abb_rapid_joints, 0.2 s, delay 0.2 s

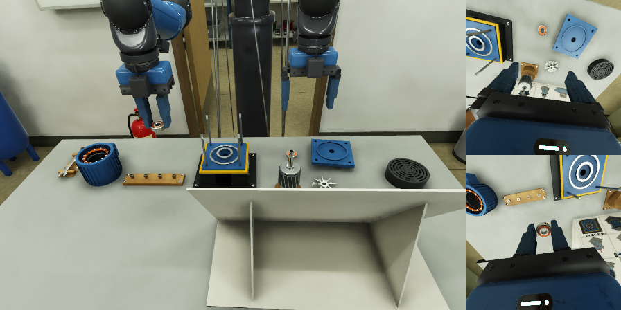R joints -1 18 91 0 -110 1, 541 -210 220, 0 -1 -100, 1 100 -1, 31. L joints -14 4 108 -1 -108 14, 454 125 203, 6 0 -100, 0 100 0, 94. Torso joints 840. Camera 1042 -4 525, -78 -7 -63, -5 100 -6
T_ROB_R: MoveAbsJ [-0.9,18.4,91.3,-0.5,-109.7,1.5], vmax, fine, tool0;
T_ROB_R: g_MoveTo 30.9;
T_ROB_L: MoveAbsJ [-14.0,3.8,107.6,-0.7,-107.7,13.8], vmax, fine, tool0;
T_ROB_L: g_MoveTo 94.0;
Set_torso [840.1];

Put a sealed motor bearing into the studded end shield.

T_ROB_R: MoveAbsJ [-8.8,13.8,97.5,0.1,-111.3,9.6], vmax, fine, tool0;
T_ROB_R: g_MoveTo 28.4;
T_ROB_L: MoveAbsJ [-13.9,4.4,103.7,-0.4,-107.5,13.8], vmax, fine, tool0;
